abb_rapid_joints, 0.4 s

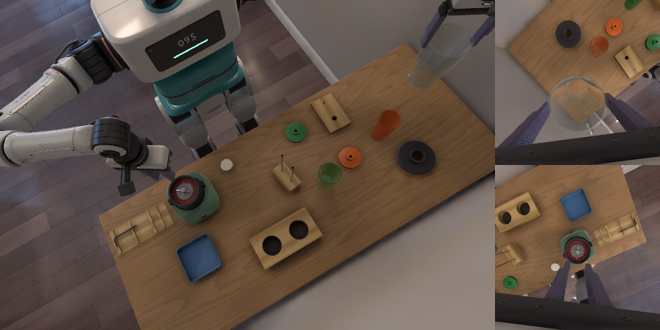R joints 120 55 -101 119 -68 95 96, 370 -227 329, 0 0 -100, -55 -84 0, 32. L joints 105 69 -86 49 -97 107 127, 437 644 320, 0 0 -100, -53 -84 0, 118. Torso joints 398. Base. Camera 712 -65 1067, -32 6 -95, 49 87 -11
T_ROB_R: MoveAbsJ [120.3,55.3,-100.6,119.0,-68.1,94.7,96.1], vmax, fine, tool0;
T_ROB_R: g_MoveTo 31.9;
T_ROB_L: MoveAbsJ [104.7,69.1,-86.4,49.4,-97.4,106.6,127.0], vmax, fine, tool0;
T_ROB_L: g_MoveTo 117.9;
Set_torso [398.3];
Set_base [0.0,0.0,0.0];

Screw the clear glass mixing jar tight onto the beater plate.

T_ROB_R: MoveAbsJ [120.3,55.5,-100.6,119.2,-68.2,94.7,96.0], vmax, fine, tool0;
T_ROB_L: MoveAbsJ [107.6,67.4,-85.9,47.2,-99.2,109.4,126.1], vmax, fine, tool0;
T_ROB_L: g_MoveTo 107.7;
